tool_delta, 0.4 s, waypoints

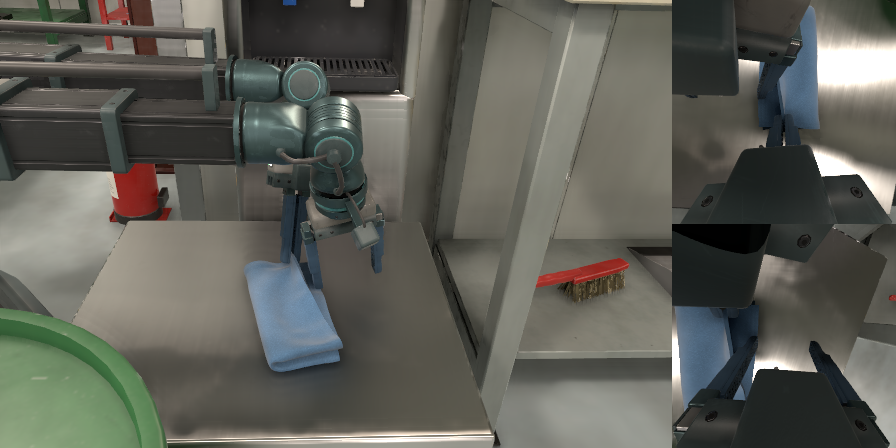R 29 447 607, 11 96 25, 95 -17 24, 76. L -53 438 634, -8 93 -37, -93 -21 -32, 3. Camera 909, 2 52 85, 100 -3 0

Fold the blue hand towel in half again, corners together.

R499499504 L499499504500500500502
